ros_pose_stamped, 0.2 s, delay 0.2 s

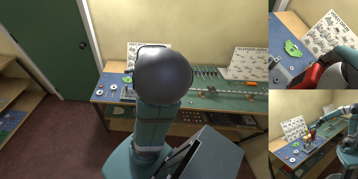R 387 -276 219, -2 2 -100, 74 -67 -2, 37, tips 15 20 124, 21 70 125, 4 73 125. Base. Head -43 49. Camera -3 120 735, 49 -45 -75, -68 -73 0
pose: {position: {x: 0.3874, y: -0.2760, z: 0.2185}, orientation: {x: -0.914, y: -0.405, z: 0.005, w: 0.011}}
gripper: {position: 0.0368}
thumb: {thumb_x: 0.0155, thumb_y: 0.0200, thumb_z: 0.1242}
index: {index_x: 0.0209, index_y: 0.0704, index_z: 0.1251}
middle: {middle_x: 0.0036, middle_y: 0.0731, middle_z: 0.1250}
base: {forward: 0.0000, left: 0.0000, turn_left: 0.000}
head: {pan: -0.748, tilt: 0.847}

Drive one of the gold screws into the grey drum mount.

pose: {position: {x: 0.3864, y: -0.2760, z: 0.2162}, orientation: {x: -0.916, y: -0.402, z: 0.001, w: 0.013}}
gripper: {position: 0.0219}
thumb: {thumb_x: 0.0174, thumb_y: 0.0467, thumb_z: 0.1167}
index: {index_x: 0.0202, index_y: 0.0526, index_z: 0.1198}
middle: {middle_x: 0.0040, middle_y: 0.0647, middle_z: 0.1223}
base: {forward: 0.0002, left: 0.0000, turn_left: 0.000}
